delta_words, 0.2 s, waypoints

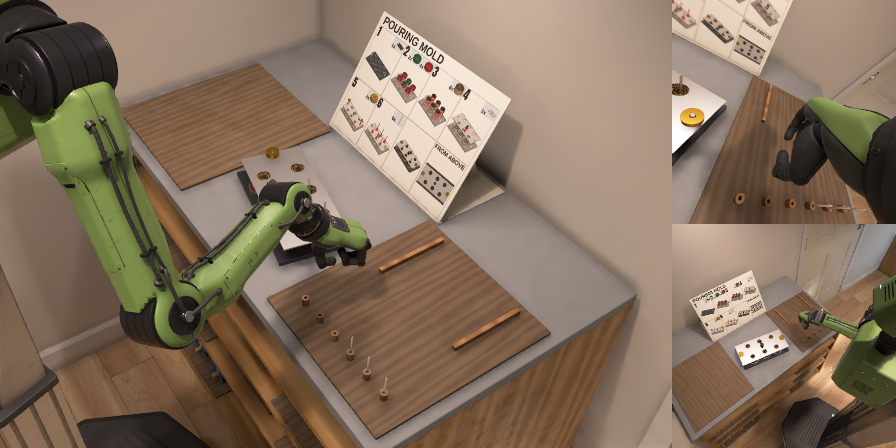R 23 1013 946, 0 100 1, 95 0 32, 9, tips 17 30 107, 18 64 108, 7 43 74, -10 41 66. Base. Camera 1120, 1 69 72, 100 -1 0

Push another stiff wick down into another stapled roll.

R right 11 up 1 near 45 cw 8 close 1t500500500i499500500m500500500r500500500 B500500500
